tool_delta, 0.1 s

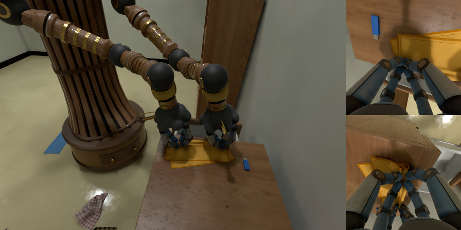R 30 508 476, 23 97 -1, 63 -14 76, 11, tips 0 -17 179, 21 -1 177, 1 13 178, -19 1 179. L 192 504 469, 25 97 0, -67 18 -72, 2, tips 0 11 180, 12 3 182, -1 -11 182, -14 -3 180. Camera 817, 0 62 79, 100 -1 0

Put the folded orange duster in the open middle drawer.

R497499502501498500545t500478500i516501502m499524500r482499500 L500500500500500500498t500492496i484497491m501516492r512503494
